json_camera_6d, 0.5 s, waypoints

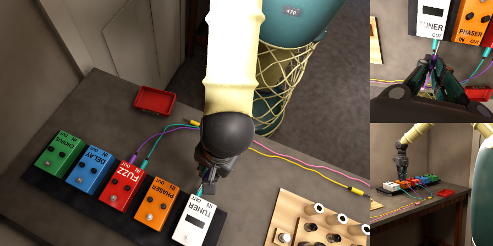R 64 118 580, -1 46 89, -83 -50 24, 13. Camera 1575, 1 -45 -89
{"arm": {"position": [0.064, 0.118, 0.580], "rotation": [-0.553, 0.739, -0.386, -0.833, -0.496, 0.245], "gripper": 0.013}}

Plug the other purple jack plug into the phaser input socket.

{"arm": {"position": [0.007, 0.103, 0.623], "rotation": [-0.479, 0.780, -0.402, -0.878, -0.432, 0.208], "gripper": 0.000}}
